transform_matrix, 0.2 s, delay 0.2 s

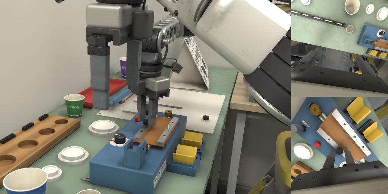R 366 36 918, 0 0 -100, -87 50 0, 29. L 302 394 1112, 0 0 -100, 0 -100 0, 110. Base. Camera 122 837 1261, 28 -90 -32, -95 -31 4
right matrix: -0.495 -0.869 0.000 0.366 -0.869 0.495 -0.003 0.036 0.003 -0.001 -1.000 0.918; gripper: 0.029
left matrix: 1.000 0.001 0.000 0.302 0.001 -1.000 -0.001 0.394 0.000 0.001 -1.000 1.112; gripper: 0.110
base: 0.000 0.000 0.000

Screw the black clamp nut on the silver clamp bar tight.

right matrix: -0.501 -0.865 0.000 0.366 -0.865 0.501 -0.002 0.036 0.002 -0.001 -1.000 0.918; gripper: 0.018
left matrix: 1.000 0.001 0.000 0.303 0.001 -1.000 -0.001 0.393 0.000 0.001 -1.000 1.112
